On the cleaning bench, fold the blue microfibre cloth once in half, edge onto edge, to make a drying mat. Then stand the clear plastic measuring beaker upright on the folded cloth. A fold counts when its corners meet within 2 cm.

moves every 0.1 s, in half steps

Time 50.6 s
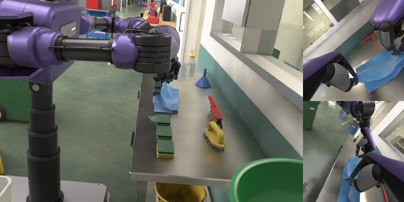C521 R521627621501600505523495597000t528573715i528599718m512579609r482575598l461573589e499544465 L533631681505600499401506510000t528428715i529400717m512421610r482425598l461427589e430567791

hold
hold
hold
hold
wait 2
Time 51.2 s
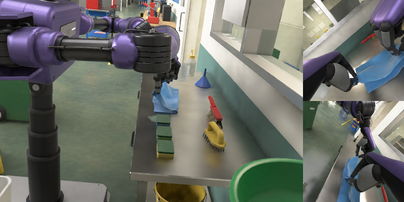C521 R521627621501600505523495597000t528573715i528599718m512579609r482575598l461573589e499544465 L533631681505600499401506510000t528428715i529400717m512421610r482425598l461427589e430567791

hold
hold
hold
hold
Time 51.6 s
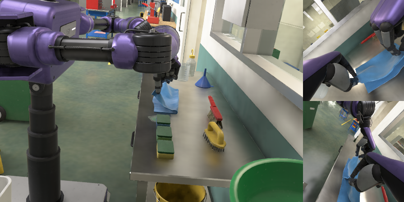C521 R521627621501600505523495597000t528573715i528600718m512579609r482575598l461573589e499544465 L533631681505600499401506510000t528428715i529400717m512421610r482425598l461427589e430567791

hold
hold
hold
hold
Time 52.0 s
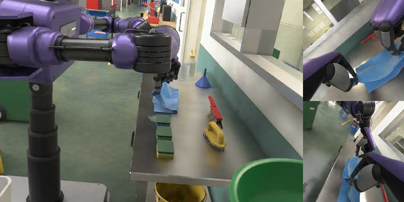C521 R521627621501600505523495597000t528573715i528600719m512579609r482575598l461573589e499544465 L533631681505600499401506510000t528428715i529400717m512421610r482425598l461427589e430567791

hold
hold
hold
hold
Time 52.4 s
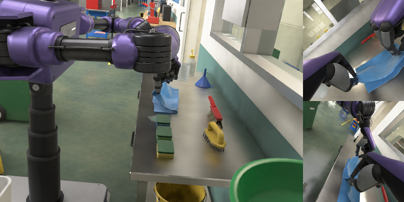C521 R521627621501600505523495597000t528573715i528600719m512579609r482575598l461573589e499544465 L533631681505600499401506510000t528428715i529400717m512421610r482425598l461427589e430567791

hold
hold
hold
hold
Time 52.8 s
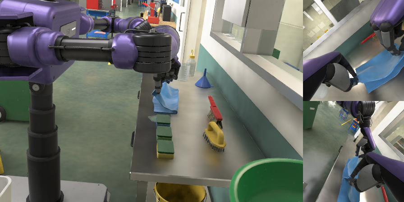C521 R521627621501600505523495597000t528573715i528600719m512579609r482575598l461573589e499544465 L533631681505600499401506510000t528428715i529400717m512421610r482425598l461427589e430567791

hold
hold
hold
hold
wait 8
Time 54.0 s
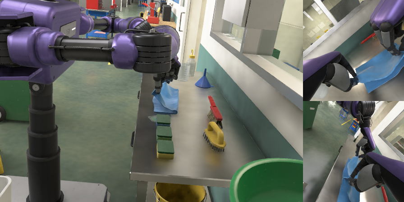C521 R521627621501600505523495597000t528573715i528600719m512579609r482575598l461573589e499544465 L533631681505600499401506510000t528428715i529400717m512421610r482425598l461427589e430567791

hold
hold
hold
hold
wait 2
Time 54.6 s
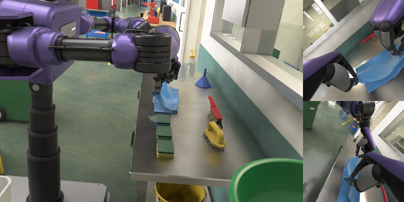C521 R521627621501600505523495597000t528574715i528600719m512579609r482575598l461573589e499544465 L533631681505600499401506510000t528428715i529400717m512421610r482425598l461427589e430567791

R496468499 L492470499501500504500
R498436498 L488440500501500508500
R498406496 L484410498502500512500
R496396497498500500500e495458507 L479400497502498516500
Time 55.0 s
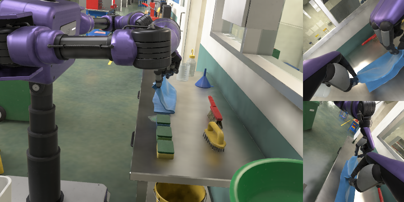C521 R520616620501600505523495597000t528574715i528600719m512579609r482575598l461573589e498539464 L531620680501600499401501510000t528428715i529400717m512421610r482425598l461427589e432563790

R498392498e493450511 L480394499502498518500e559464472
R496390499e494456513 L478394499504500518500e559456470
R480390499498500500500e493460511 L466396498504500518500
R461398497496502501500e491456511 L447406497505500520500i502517495
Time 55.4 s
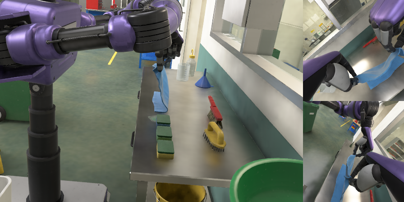C521 R519593620501600505523495597000t528574715i528600719m512579609r482575598l461573589e495526464 L525598680490600500401490509000t528428715i529401717m512421610r482425598l461427589e438554787

R435416498496504501500e489456506 L427426499503500520500
R413432501498506500500e486458502 L413442501503500522500t501485495
R401446501498506500500e484456500 L403454500503500522500t501483495i503517494
R399458501498506500500 L401460499505500522500t501483494i503517494
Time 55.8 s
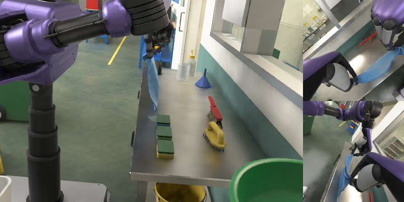C521 R503578619501600504528496596000t528574715i528600719m512579609r482575598l461573589e490512463 L507586680478598501403478508000t528429715i528402718m512421609r482425598l461427589e438548787

R411490501498506500500 L401468501505500526500t501482494i503518494
R430530503498504502500 L407484500503500526500
R474570501e517536504 L439528500503500520500
R516592500499500504500 L474572501502502512500i503519493
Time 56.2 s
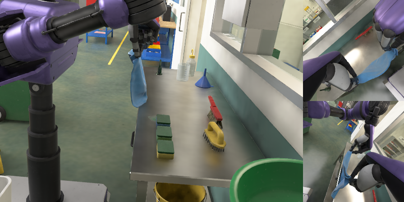C521 R489583619503600503531496595000t528574715i528600719m512579609r482575598l461573588e488508464 L488584680468595502406468506000t528429716i528402718m512421609r482425598l461427589e437546787

R546598500 L510596501501502506500t501481493
R563590500 L536594499500500500500
R572576499502502502500e525576493 L554582499499500494500e514536498
R578570496e519568493 L564572500498500488500e510532497
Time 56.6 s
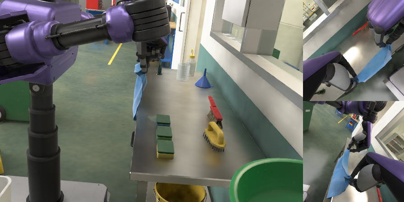C521 R500600619501600502531498595000t528574715i528600719m512579609r482575598l461573588e494521465 L493602680466594503406466507000t527429716i528402718m512421609r482425598l461427589e436554788

R582566497502504498500 L573564501498498484500e515532492
R587566499 L579562500496498484500e515534492
R588564497501504496500 L583560499496498484500
R588558497503504496500 L585556499498498482500
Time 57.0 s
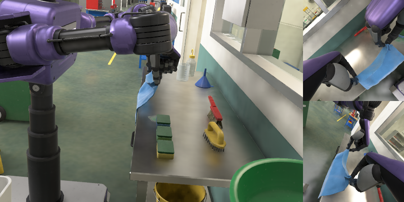C521 R520616619500600502533498594000t528574715i528600719m512579609r482575598l461573588e497531466 L513618680472596502404472508000t527429716i528402718m512421609r482425598l461427589e439559787

R590558496503504496500e516564512 L585552499497498480500
R596554498503506496500e516560514 L589548499497498480500
R598548497 L593544500498498482500
R596544498 L593540500498498482500
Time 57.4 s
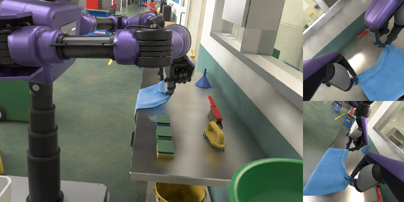C521 R541628619499600502535498594000t528574715i528600719m512579609r482575598l461573588e500542469 L533629680480598502402480508000t527429716i528402718m512421609r482425598l461427589e445564783

R596544498503504494500e514558530 L591538498498498482500
R593542498503506494500e512550533 L587534501498498482500e531526478
R582536497e510548533 L579530502498498484500e528522480
R570528497 L568522499498498484500e527522478
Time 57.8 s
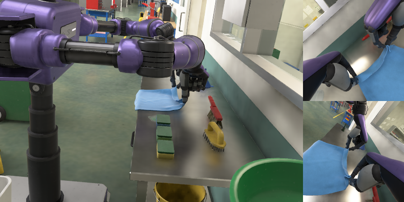C521 R558637619499600502536498593000t528574715i528600719m512579609r482575598l461573588e502551475 L550637680485599502401485508000t527429716i528402718m512421609r482425598l461427589e451569779

R556522497501504494500 L550520500498498486500e520524483
R540518499 L536514499498500486500e518520484
R520506501 L520504501
R504500499
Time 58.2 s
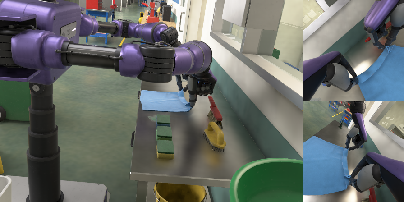C521 R570642619499600503537498593000t528574715i528600719m512579609r482575598l461573588e503555479 L562641680491600501401491508000t527429716i528401718m512421609r482425598l461427589e453571777

R500496498 L498496500499498494500
R498496498501502496500
hold
hold
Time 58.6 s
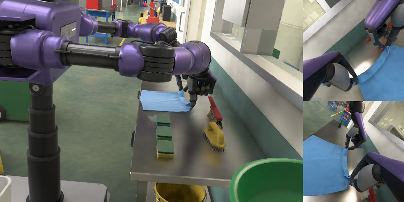C521 R570642619501600503538496592000t528574715i528600719m512579609r482575598l461573588e503554477 L562641680493600501401493507000t527429716i528401718m512421609r482425598l461427589e452571778

hold
hold
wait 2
R496496501
hold
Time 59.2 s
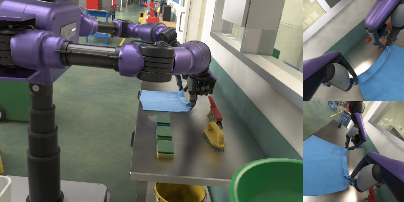C521 R570641619501600503538496592000t528574715i528600719m512579609r482575598l461573588e503554477 L562641680493600500401493507000t527429716i528401718m512421609r482425598l461427589e452571778

hold
R498498500
Rt501511496i503483494m499500502r500500501l500500502 Lt501486495i503515494m500500502r500500501l500500501
Rt499494500i500498498m499498508r500496505l501499503 Lt500503499i501500498m499499506r500504505l502502506
Rt499475502i498516500m499498515r500498509l501497508 Lt499522502i499483501m499500512r500505512l502503511
